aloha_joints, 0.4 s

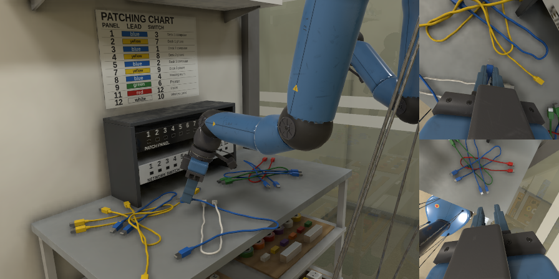R joints 33 -8 136 17 -110 -61, 383 -339 261, 39 7 -92, 56 -81 17, 24. L joints -14 7 82 -17 -77 57, 524 168 55, 28 23 -93, 64 -77 0, 14. Torso joints 800. Base. Camera -139 761 437, 67 -70 -24, -73 -69 -4
[-0.253, 0.116, 1.432, -0.305, -1.337, 0.990, 0.15, 0.574, -0.141, 2.376, 0.294, -1.923, -1.070, 0.26, 0.800, 0.000, 0.000, 0.000]

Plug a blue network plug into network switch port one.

[-0.162, 0.171, 1.515, -0.173, -1.318, 0.432, 0.00, 0.574, -0.141, 2.377, 0.294, -1.923, -1.070, 0.26, 0.800, 0.000, 0.000, 0.000]
